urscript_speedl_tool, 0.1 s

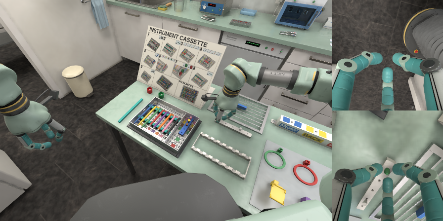R 243 535 427, 1 100 0, 56 0 83, 19, tips 0 -18 147, 15 9 147, -15 9 147. L -362 423 249, 0 100 0, 99 -1 15, 20, tips 0 18 146, 16 -9 147, -15 -9 147. Base. Head -11 49. Camera 567, 0 75 66, 100 0 0

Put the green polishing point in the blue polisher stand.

speedl(in_tool([-0.001, 0.000, 0.008, 0.00, 0.00, 0.00]), a=5) # right
rq_move(221) # right
set_thumb([0.000, 0.000, 0.000]) # right
set_index([0.000, 0.000, 0.000]) # right
set_middle([0.000, 0.000, 0.000]) # right
speedl(in_tool([0.000, 0.000, 0.000, 0.00, 0.00, 0.00]), a=5) # left
rq_move(218) # left
set_thumb([0.000, 0.000, 0.000]) # left
set_index([0.000, 0.000, 0.000]) # left
set_middle([0.000, 0.000, 0.000]) # left
set_base([0.000, 0.000, 0.00])
set_head([0.00, 0.00])
